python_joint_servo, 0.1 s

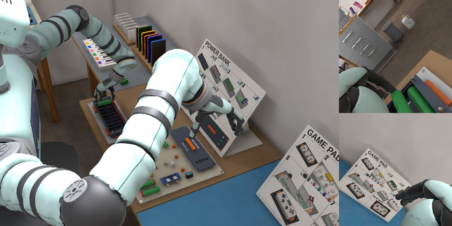R joints 112 80 -77 110 -120 95 -152, 478 -222 489, 0 0 -100, 100 0 0, 81, tips 13 -10 103, 18 89 104, 3 89 105. L joints 70 74 -122 71 -79 87 -23, 291 528 43, -1 0 -100, 98 20 -1, 41, tips 13 -3 105, 13 -75 105, 5 -38 53. Torso joints 314. Base. Camera 218 -818 1064, 20 75 -63, 97 -24 2
right.servo_j([1.951, 1.394, -1.339, 1.924, -2.088, 1.658, -2.644])
right.gripper.move(0.081)
right.move_thumb(0.013, -0.010, 0.103)
right.move_index(0.018, 0.089, 0.104)
right.move_middle(0.003, 0.089, 0.105)
left.servo_j([1.219, 1.294, -2.137, 1.236, -1.373, 1.511, -0.397])
left.gripper.move(0.041)
left.move_thumb(0.013, -0.003, 0.105)
left.move_index(0.013, -0.075, 0.105)
left.move_middle(0.005, -0.038, 0.053)
torso.move(0.314)
base.move(0.000, 0.000, 0.000)

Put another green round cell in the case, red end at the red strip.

left.servo_j([1.200, 1.274, -2.136, 1.217, -1.368, 1.508, -0.407])
left.gripper.move(0.025)
left.move_thumb(0.014, -0.018, 0.105)
left.move_index(0.014, -0.061, 0.105)
